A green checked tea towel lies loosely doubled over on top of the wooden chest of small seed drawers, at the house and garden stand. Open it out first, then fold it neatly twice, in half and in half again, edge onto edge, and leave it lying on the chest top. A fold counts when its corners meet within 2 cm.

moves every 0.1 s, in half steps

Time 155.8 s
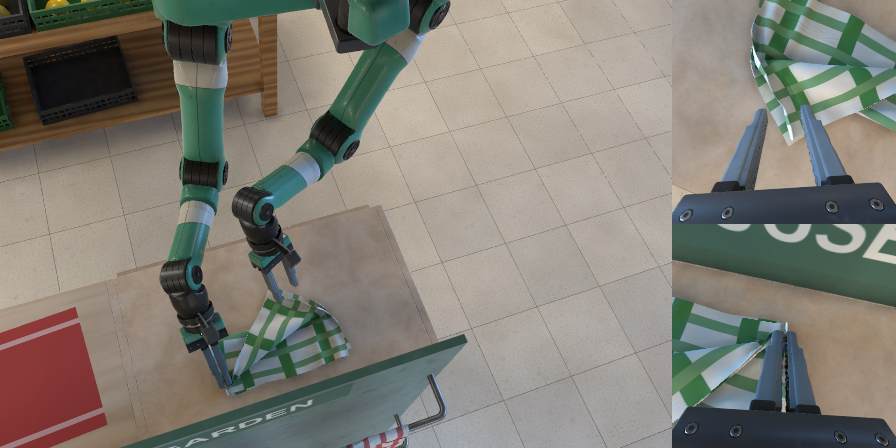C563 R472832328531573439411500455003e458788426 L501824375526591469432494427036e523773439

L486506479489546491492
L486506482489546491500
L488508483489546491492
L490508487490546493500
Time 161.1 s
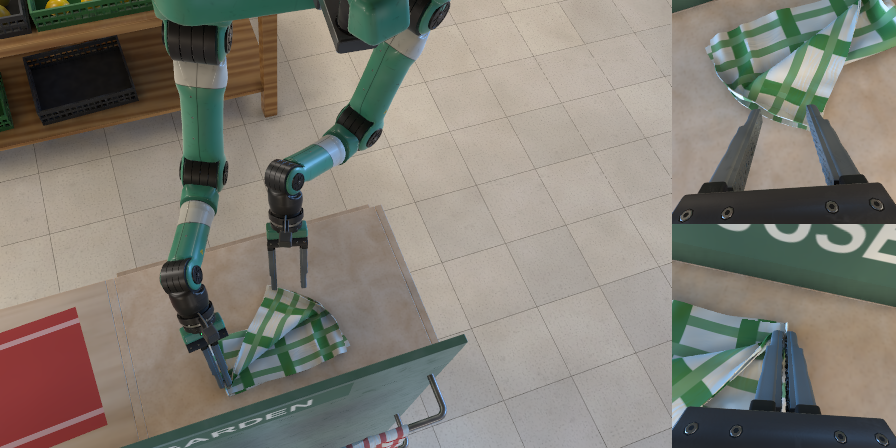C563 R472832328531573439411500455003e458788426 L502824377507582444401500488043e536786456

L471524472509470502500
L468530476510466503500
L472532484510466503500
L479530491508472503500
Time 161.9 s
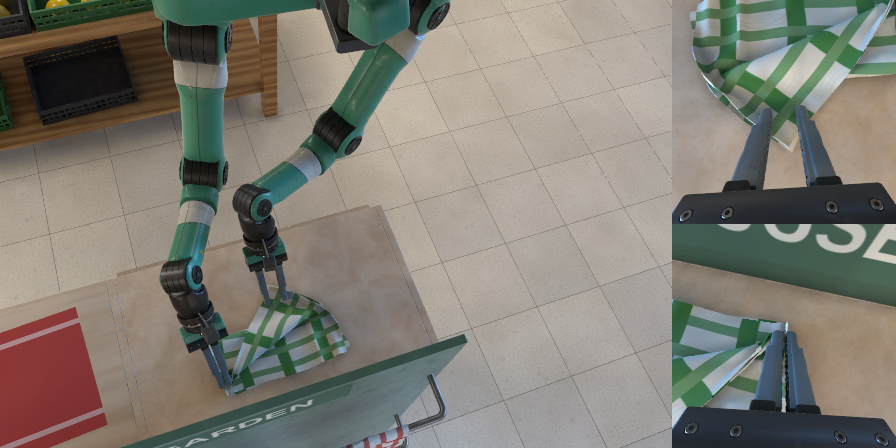C563 R472832328531573439411500455003e458788426 L496833373519586453407500463026e525777445

L498510499
L500506500
hold
hold
R500500500502500501510 L502504501502500501490
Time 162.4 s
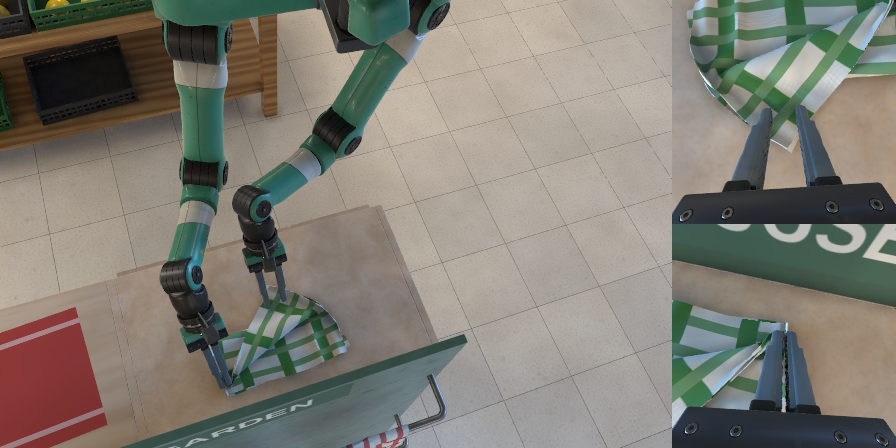C563 R472832328531573439411500455003e458788426 L496833373519586453407500462026e525777445

R500500500502500501512 L502504501503502500490
R498500499 L502504501503502500490
R497500498500500500508 L502504501503502500492
R494500498 L502504501502500501492
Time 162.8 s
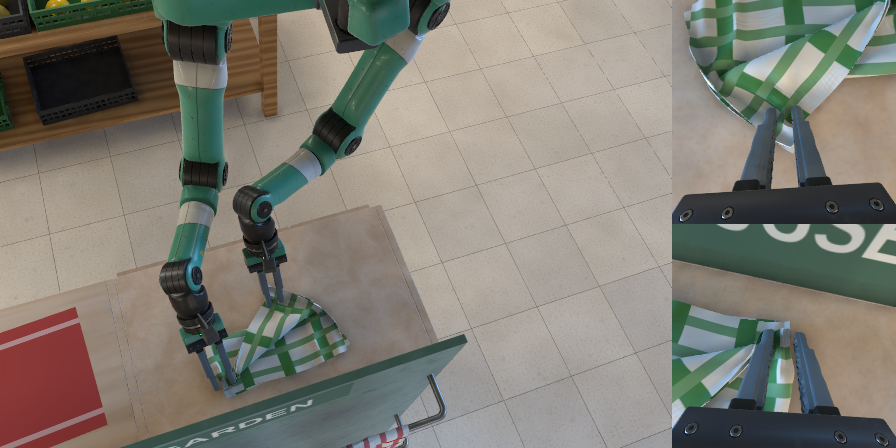C563 R472832327531573440411500455022e458787425 L495833373518587454407500463009e525777445

R491500495 L502504501502500501492
R491500495 L500504503501500498495
R491500495 L500504503501500498500
hold
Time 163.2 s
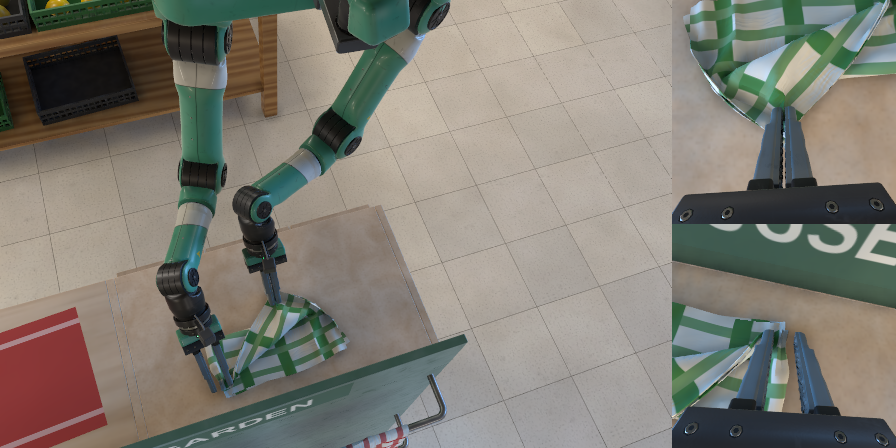C563 R471831327531573439411500454022e457787424 L495833373518587454407500463002e525777445

R496500499 L502504501
hold
hold
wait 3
L502498501
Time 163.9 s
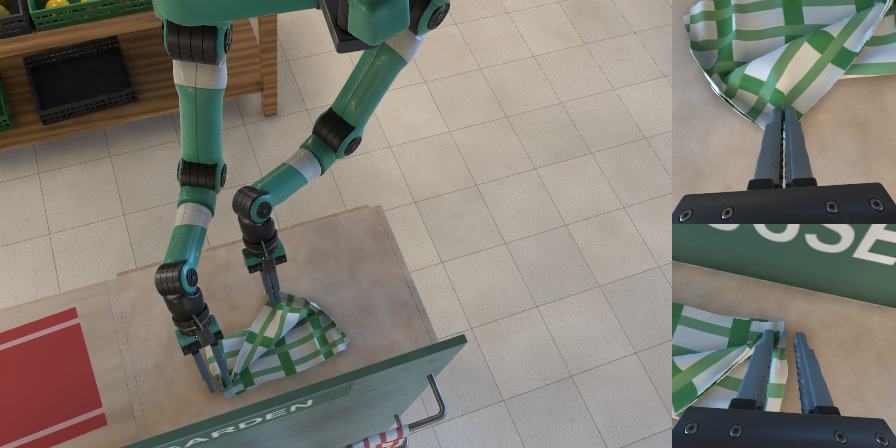C563 R470831326531573439411500455022e457787424 L495833372518587454407500463002e525777445

L502490501
L504476498
L508462493
L513456487498500499500
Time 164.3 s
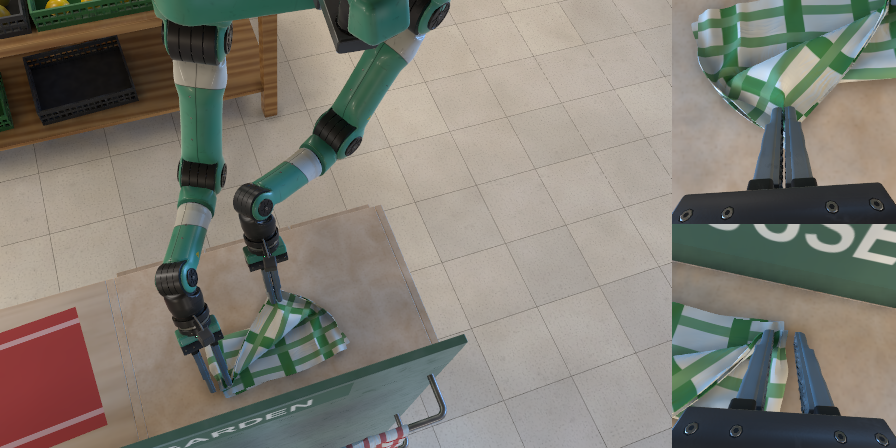C563 R470831326531573439411500455022e457787424 L496829372518587454407500463002e525777445

L515458484
L517466485497500498500
L513476487
hold
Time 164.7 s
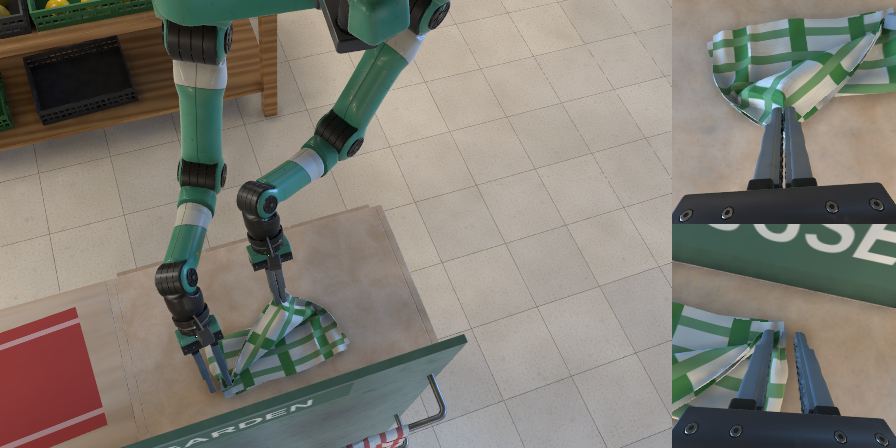C563 R470831327531573439411500455022e457787424 L499824370519586453407500463002e526777444

hold
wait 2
L505494496497498500500
L511490489
L524482478497498500500
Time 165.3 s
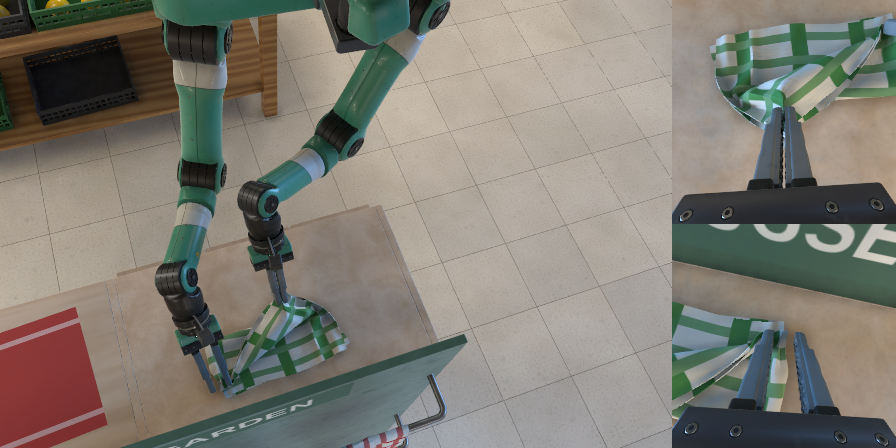C563 R470831327531573439411500455022e457787424 L499823369519586452407500463002e526777443

L536480467496500499500
L546482460
L551490456
L553496455
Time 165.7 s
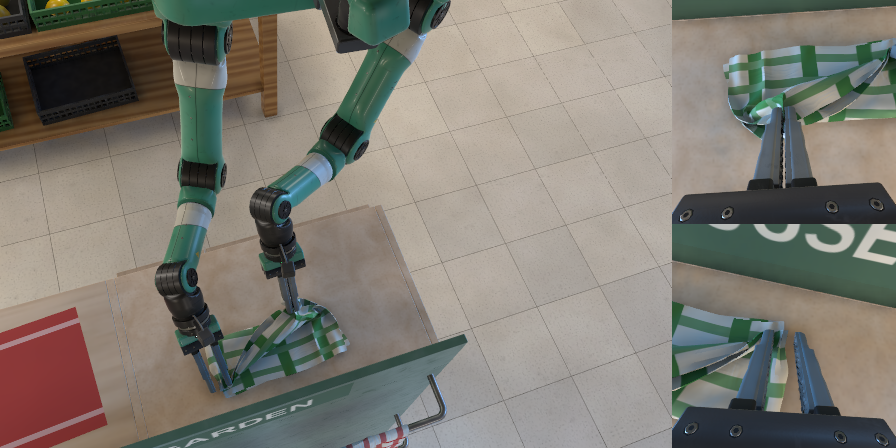C563 R470831327531573439411500455022e457787424 L506820363519585451407500463002e529777441

L551502456
L549506462500498500500
L546508470
L540510478500496500500
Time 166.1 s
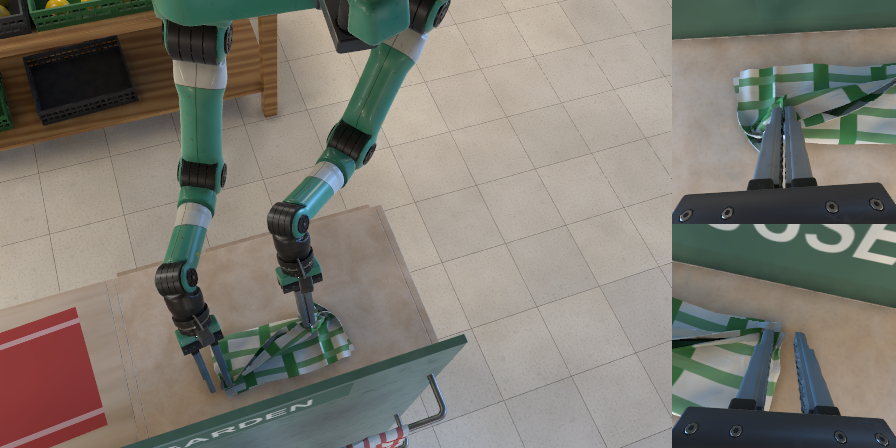C563 R470831326531573439411500455022e457787424 L514821356520585451407500462002e532776438

L536510482
L536512490498496499500
L534512496500496500500
L528508499
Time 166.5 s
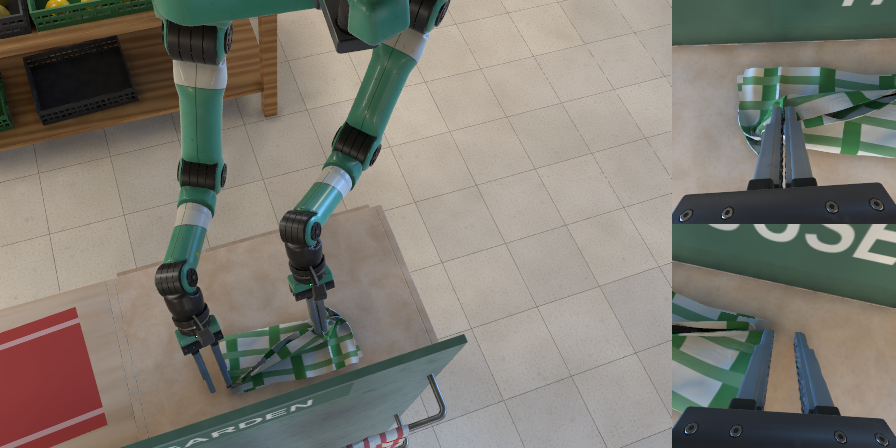C563 R470831327531573439411500455022e457787424 L520823354521585451408499460002e535777437

L520506500
L512504501500498500500
hold
L503500500
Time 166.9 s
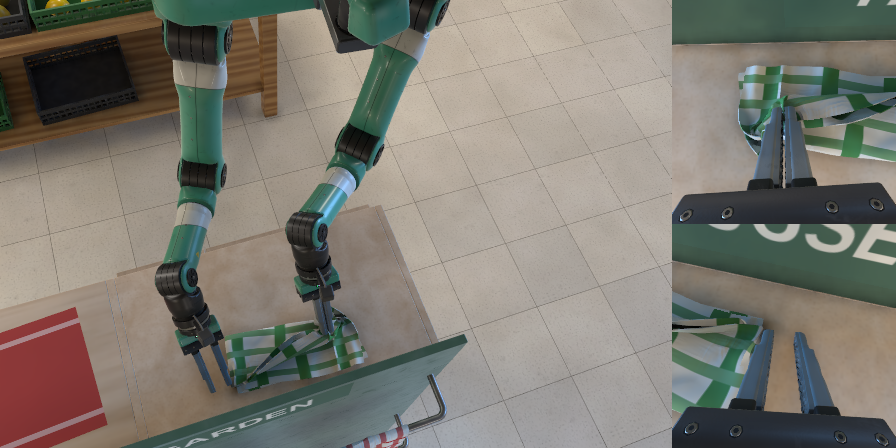C563 R470831326531573439411500455022e457787424 L523823354521585451409499459002e536777438

hold
hold
hold
hold
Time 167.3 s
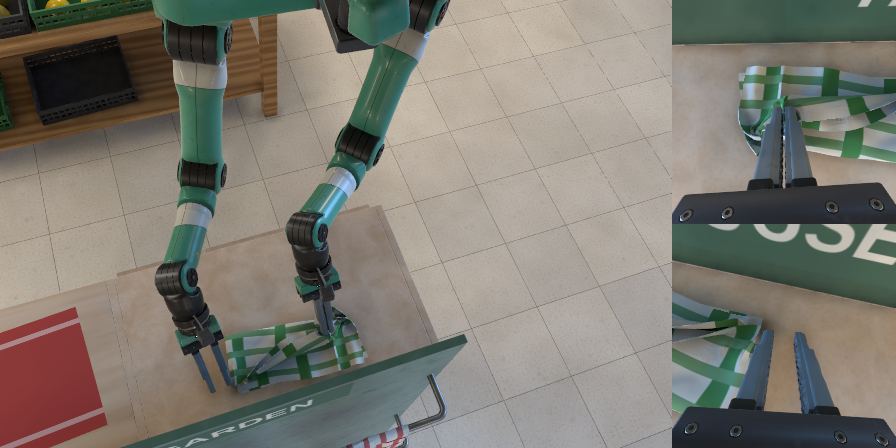C563 R470831326531573439411500455022e457787424 L523823354521585451409499459002e536777437

hold
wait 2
R501490496500498500497 L498500499
R506478489502494501491 L498498499501500498500
R521462476503488502500
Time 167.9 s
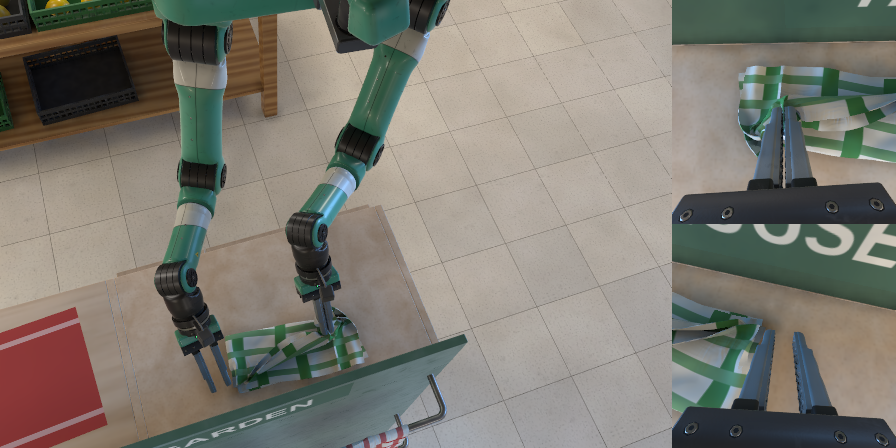C563 R470830326531574440411500454014e457787423 L523823354521585452409500459002e536777437

R541456466505482504495
R566462473506478505500
R584474489506476505493
R597490512506474505500
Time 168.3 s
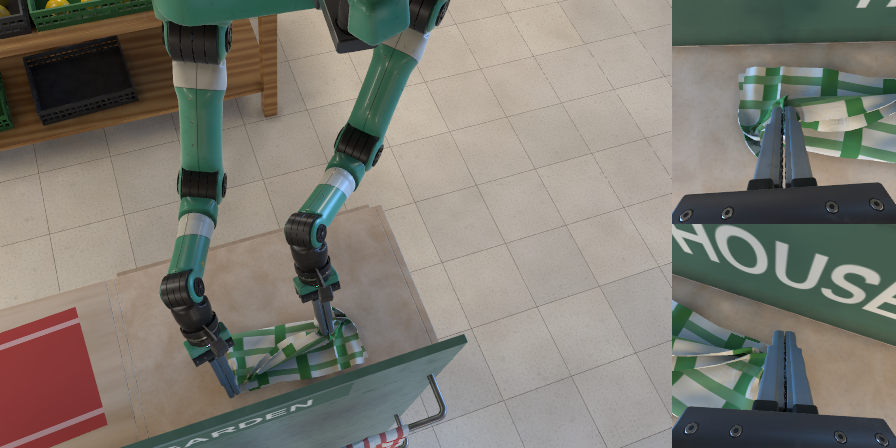C563 R479824322536576446417499444000e459783415 L523823354522585452409500459002e535777437

R601502527506474505500
R598516537506474505500
R590528541506474505500
R570538541508476503500
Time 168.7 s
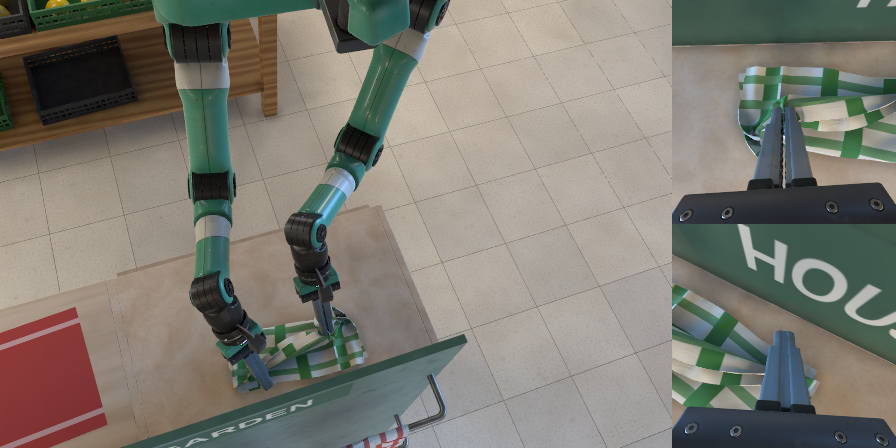C563 R496826327541579455426499432000e464782414 L523823354522585452409500459002e535777437

R549540535506482502500
R526536525
R512530514502494501500
R504522505
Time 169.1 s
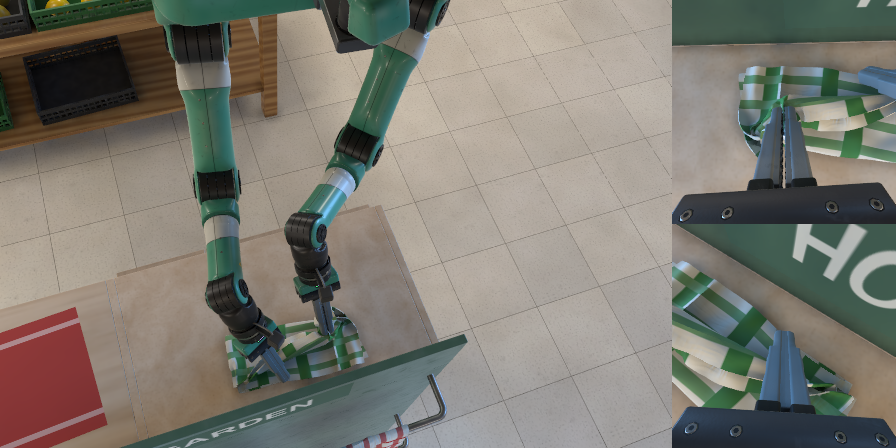C563 R502832331543581460432500426000e465783415 L523823354522585452409500459002e535777437

R500516500
hold
hold
L504502501
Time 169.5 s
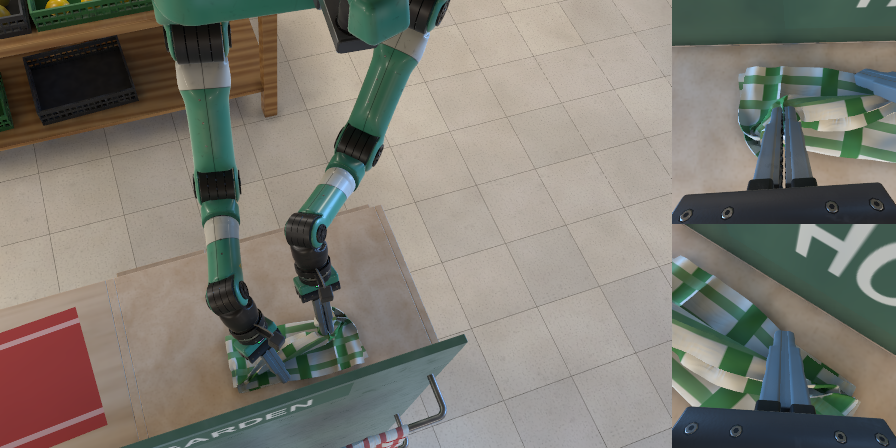C563 R502833331543581460433500426000e465783415 L523823354522585452409500459002e535777437

L509500502
L515500504
L521500506
L524500505
